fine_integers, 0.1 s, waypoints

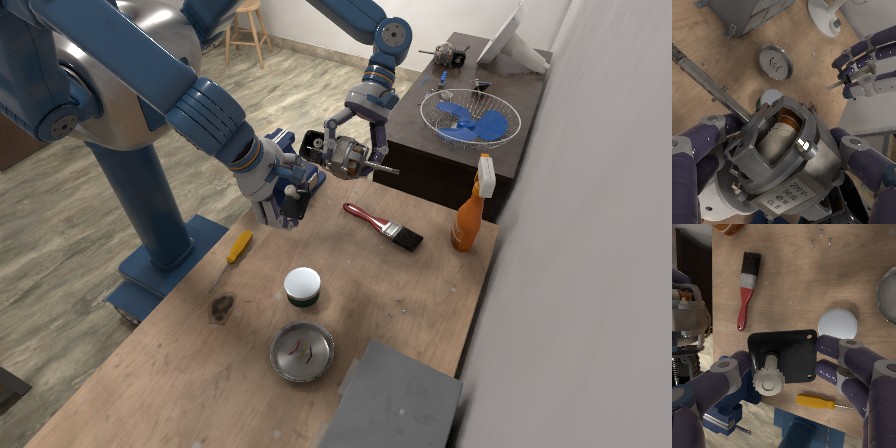R 613 -160 255, 20 42 -88, 12 -91 -41, 52, tips 0 -35 145, 12 34 147, -12 34 146. L 648 -18 259, 1 -74 -67, -72 -47 51, 67, tips 0 45 145, 12 -36 146, -12 -42 147. Camera 889 -551 726, -30 60 -74, 89 46 2
61274,-16026,25536,-26927,-1015,-3069,5188,0,-3524,14535,1151,3368,14654,-1151,3381,14636,64830,-1818,25889,21563,-9107,4170,6695,0,4501,14485,1152,-3625,14611,-1152,-4183,14678

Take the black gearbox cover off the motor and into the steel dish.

63726,-23960,18907,-28579,-2861,-5836,3752,0,-3004,14475,1151,2976,14596,-1152,2978,14569,62025,-2806,25666,18741,-12002,5776,5239,0,932,13631,1152,-781,13907,-1152,-857,13699
